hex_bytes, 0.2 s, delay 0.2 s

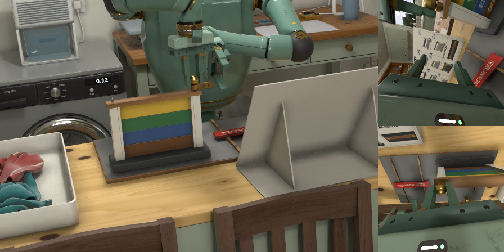R -20 467 1588, 0 100 0, -90 0 -43, 25. L 64 493 1691, 24 31 -92, -8 95 30, 69. Camera 1550, -2 35 94, 100 7 0

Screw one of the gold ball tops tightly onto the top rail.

7FF801800801800BB0CCA8008007FF8008008005FF
